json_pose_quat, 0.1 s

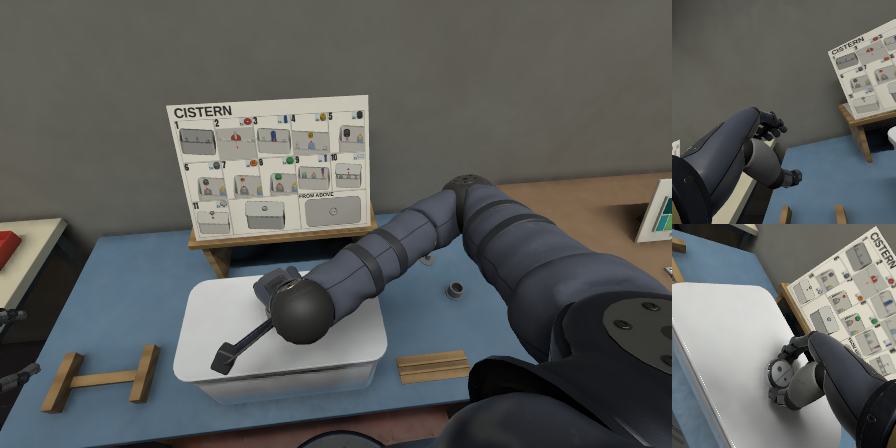R 379 -48 248, 2 -8 -100, 98 18 1, 45, tips 15 16 124, 24 76 125, 6 76 125, -10 43 56, -22 42 51. L 458 311 331, 55 -31 -78, -82 0 -57, 65, tips 15 -7 124, 21 -86 125, 4 -86 125, -12 -87 122, -28 -90 109. Base. Head -26 49. Camera 120 -34 778, 59 -28 -76, -44 -90 0
{"right": {"position": [0.379, -0.048, 0.248], "rotation": [0.034, 0.639, 0.768, -0.025], "gripper": 0.045, "thumb": [0.015, 0.016, 0.124], "index": [0.024, 0.076, 0.125], "middle": [0.006, 0.076, 0.125], "ring": [-0.010, 0.043, 0.056], "little": [-0.022, 0.042, 0.051]}, "left": {"position": [0.458, 0.311, 0.331], "rotation": [0.105, -0.634, 0.699, -0.315], "gripper": 0.065, "thumb": [0.015, -0.007, 0.124], "index": [0.021, -0.086, 0.125], "middle": [0.004, -0.086, 0.125], "ring": [-0.012, -0.087, 0.122], "little": [-0.028, -0.090, 0.109]}, "base": [0.000, 0.000, 0.000], "head": [-0.452, 0.861]}

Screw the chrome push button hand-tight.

{"right": {"position": [0.379, -0.048, 0.247], "rotation": [0.036, 0.626, 0.778, -0.029], "gripper": 0.032, "thumb": [0.014, 0.016, 0.125], "ring": [-0.009, 0.042, 0.056], "little": [-0.021, 0.042, 0.051]}, "left": {"position": [0.459, 0.311, 0.331], "gripper": 0.064, "middle": [0.004, -0.087, 0.125], "little": [-0.028, -0.091, 0.109]}, "head": [-0.449, 0.861]}
